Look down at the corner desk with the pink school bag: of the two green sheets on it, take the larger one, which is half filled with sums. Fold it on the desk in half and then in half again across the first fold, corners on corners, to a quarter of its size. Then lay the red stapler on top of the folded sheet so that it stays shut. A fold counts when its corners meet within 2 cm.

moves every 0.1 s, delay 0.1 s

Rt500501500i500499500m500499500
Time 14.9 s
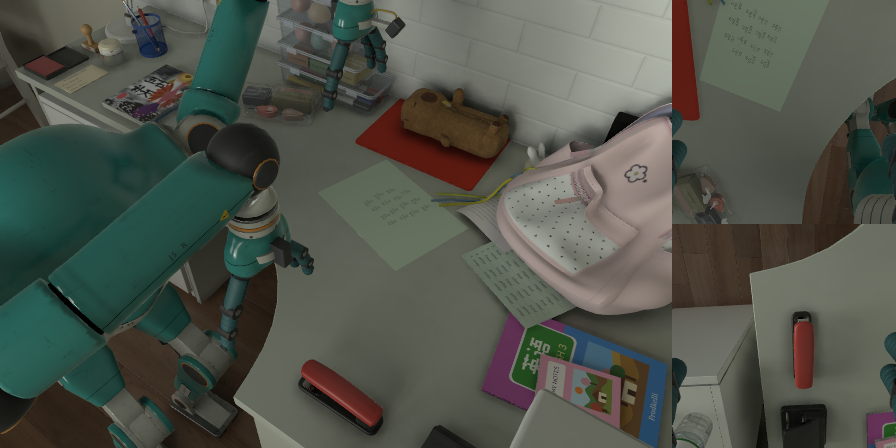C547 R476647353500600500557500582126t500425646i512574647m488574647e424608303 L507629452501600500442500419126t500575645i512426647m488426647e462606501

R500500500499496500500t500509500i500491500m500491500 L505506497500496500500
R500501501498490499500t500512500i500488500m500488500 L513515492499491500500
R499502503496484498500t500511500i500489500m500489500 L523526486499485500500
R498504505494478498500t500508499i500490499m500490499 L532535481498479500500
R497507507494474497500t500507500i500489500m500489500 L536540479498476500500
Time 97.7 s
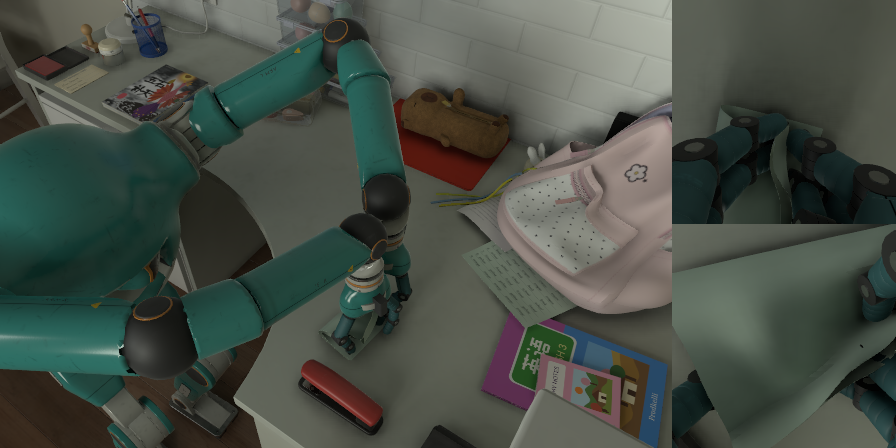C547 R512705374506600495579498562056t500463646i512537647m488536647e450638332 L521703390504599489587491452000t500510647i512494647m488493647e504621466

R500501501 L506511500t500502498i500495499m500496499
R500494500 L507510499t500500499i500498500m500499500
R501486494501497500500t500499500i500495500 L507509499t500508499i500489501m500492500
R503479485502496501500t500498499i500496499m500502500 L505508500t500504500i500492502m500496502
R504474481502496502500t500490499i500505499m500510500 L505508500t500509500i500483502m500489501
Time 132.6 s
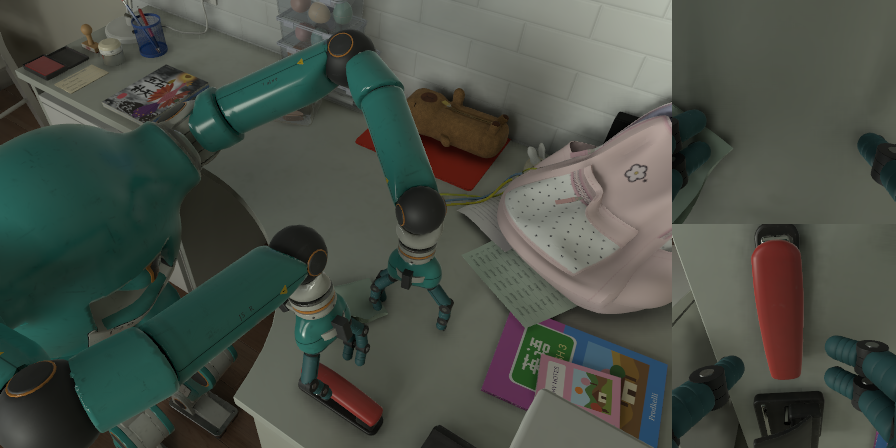C547 R500685346521597485558500582053t500465645i512535646m488535646e434623303 L532703385502600491588494453099t500559646i512442646m488443646e506621456

R499525500t500498501i500500501m500501501
R500525500
R500520500i500503501
R500514500m500501500 Li500502500
R500507500i500501500 Lm500500499
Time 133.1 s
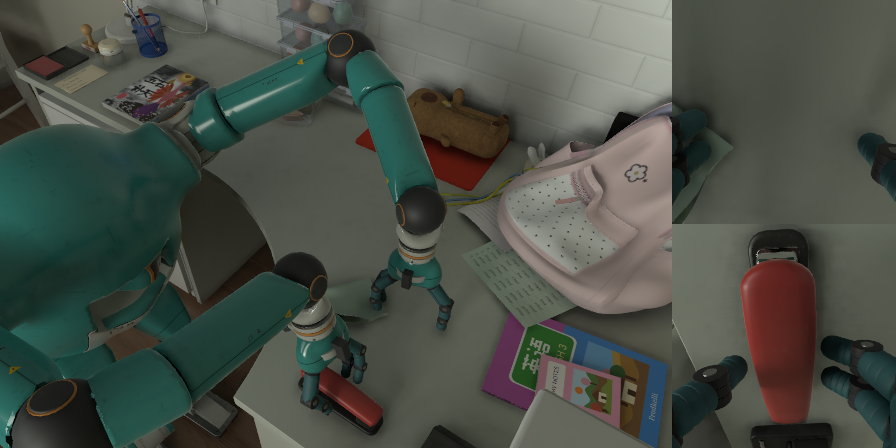C547 R500698346521597485558500581049t500467646i512532647m488533647e435630302 L532703385502600491588494453099t500559646i512442647m488443647e505621456

R500503500
hold
Rt500503500i500496500m500496500
Rt500512500i500488500m500488500
Rt500512500i500488500m500488500 Lm500500501
Rt500512500i500487500m500487500
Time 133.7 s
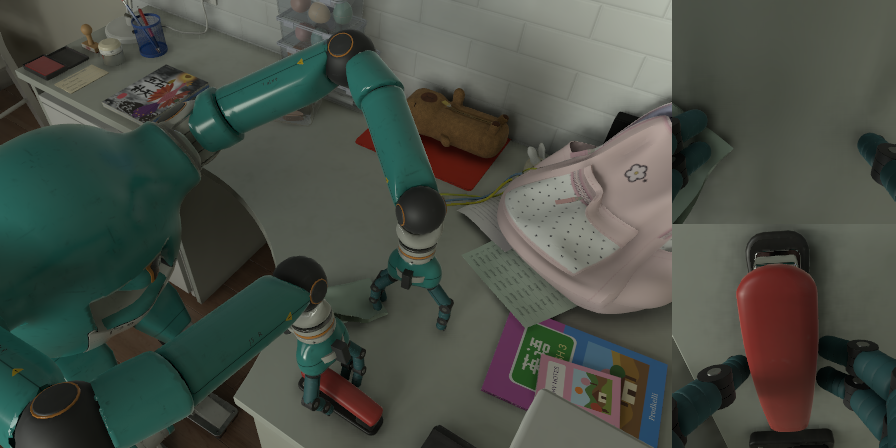C547 R500699346521597485558500581037t500472646i512527647m488527647e436631302 L532703385502600491588494453099t500559646i512442646m488443646e506621456

Rt500503499i500498499m500498499
Rt500507497i500495498m500493497
Rt500515494i500491496m500488495 Li500502501
Rt500520491i500486494m500483493
Rm500483494
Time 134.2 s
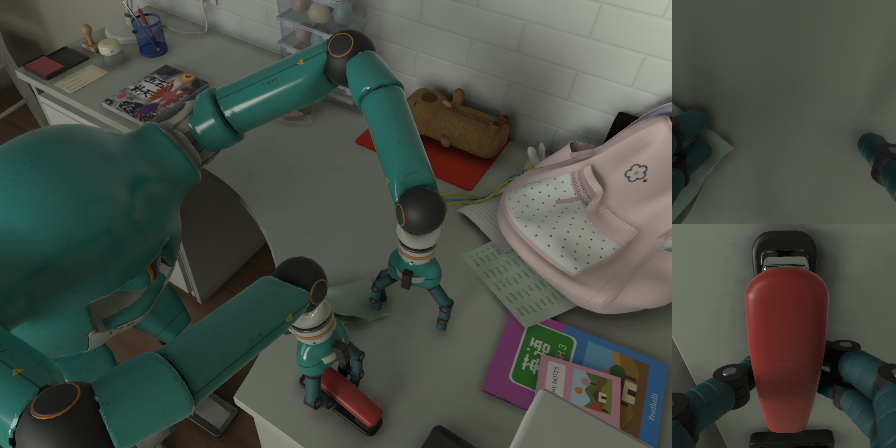C547 R500699346521597485558500581022t500481644i512518645m488521646e436631302 L532703385502600491588494453099t500559646i512442646m488443647e506621456

Rt500517493i500486495m500480493
Rt500516494 Li500503500m500499499
Rt500511497i500490498m500485496
Rm500486496
Ri500491497
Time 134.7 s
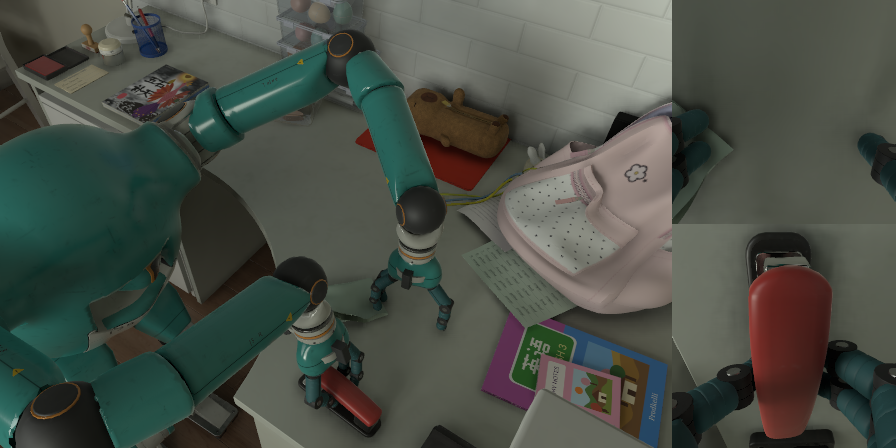C547 R500699346521597485558500581016t500484644i512516645m488519646e436631302 L532703385502600491588494453099t500559646i512443647m488442646e506621456

Rt500512495
R500499500 Lm500500501
R500498500
Li500501501
Li500501500
hold
Li500501500
R500495500
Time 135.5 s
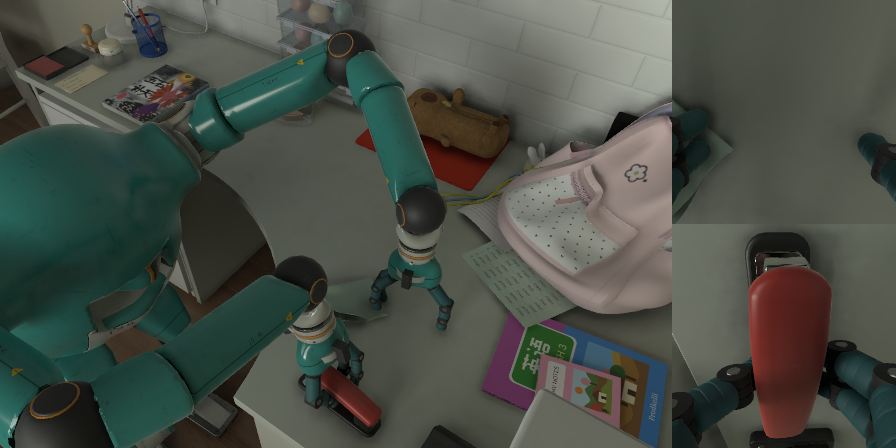C547 R500699346521597485558500581016t500484644i512516645m488519646e436631302 L532703385502600491588494453099t500559646i512443646m488442647e506621456

R500484500e497488502 Lm500501500
R498472503500497500500
R493462508501492501500t500514495i500488496m500484494 Lm500501499
R488462514501487502500t500516493i500486495m500482493
R484469521501483503500t500519492i500485494m500480492
